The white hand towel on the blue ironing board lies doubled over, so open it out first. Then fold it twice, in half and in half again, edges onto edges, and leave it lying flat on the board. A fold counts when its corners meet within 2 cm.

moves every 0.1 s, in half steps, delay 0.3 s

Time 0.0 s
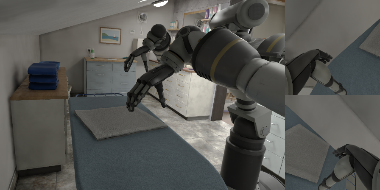C514 R495533489500600500406500466081t513490603i518589604m503590605r489590602l476588586e534521568 L505542383500600500594500535081t513510603i518411604m503410605r489410602l476412586e574523331

hold
R496502492499508489500t500503501i500497501m500496500r500496500l500497501 L509498486t500497501i500503501m500504500r500504500l500503501
R490504480498520474500t500507501i500493501m500493500r500493500l500495503 L522494465503500499500t500493501i500507501m500507500r500507500l500505503
R483504467498526466500t500510501i500490501m500490500r500490500l500493504e420536430 L530492447503500497500t500490501i500510501m500510500r500510500l500507504
R483506461500534462500t500507501i500497500m500498500e427506432 L542498429502500492500t500489500i500511500m500511500r500511500l500506503
R482506457496544459500t500510502i500494501m500496500r500494500l501495502e439486441 L553510414502498488500t500494501i500502500m500501500r500506500
R480508452494550460500t500501500i500499500m500498500r500499500l500501500e449476448 L549528419499498489500t500501500i500499500m500501500r500501500l500499500
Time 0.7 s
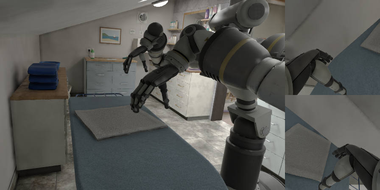C514 R494534485516599498404515477074t513496605i518582606m503583605r490583602l476583588e523528558 L508541376501600501594498535074t513504605i518418606m503417605r490417602l476416588e581522327

R479512449495554465500t500501499i500496500m500495500r500498500l500499500e459472457 L534542441501500492500t500499500i500501500m500502500r500501500l500501500
R475514446495558471500l500499501e465470459 L516534469500500494500t500496500m500502500r500502500l500503501
R477514442495560477500t500499500i500501500m500499500e467468460 L507514490t500482500i500509501m500504500
R478518436499562485500t500512500i500494500m500495500e467466454 L502502501t500501500i500501500m500502500
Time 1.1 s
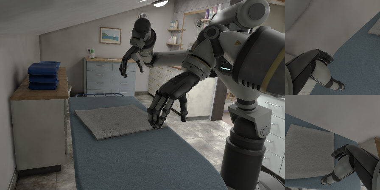C514 R490536474541590484410543511065t513502605i518578606m503579605r490578602l477580590e511524547 L518546360508600502593491535066t513499605i518421606m503421605r490422602l476420590e600521323

R478522432505564491500t500501500i500501500m500499500e465462445 Lt500501500i500501500m500501500
R478524426511564497500t500508500i500497500m500498500e461456431 Lt500507499i500498499m500501500
R478528419516564501500t500495500i500502500m500502500e460452414
R476534410522562505500m500501500e463448394
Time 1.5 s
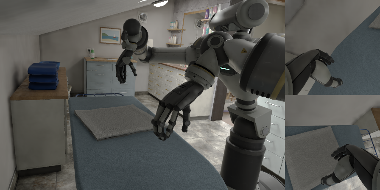C514 R485539459540584464431553548055t513507605i518574606m503575605r490577602l477578590e504516536 L519548359510600501593490535056t513494605i518426606m503425605r490425602l477426592e601521323

R476540406527560509500e469444374
R475546402530556510500e478442352
R472554397532552510500e494444334
R472558398532544510500e513462328
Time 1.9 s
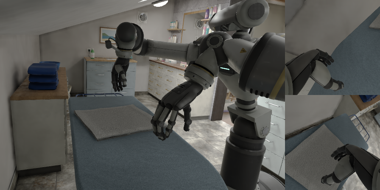C514 R479547440520591464460541582061t513503605i518576606m503576605r490577602l477578590e496505514 L519548359510600501593490535058t513496604i518425605m503425605r490425602l477426592e601521323

R474558405529534509500e526500334
R479554422523524507500
R482554438515516505500
R488538460
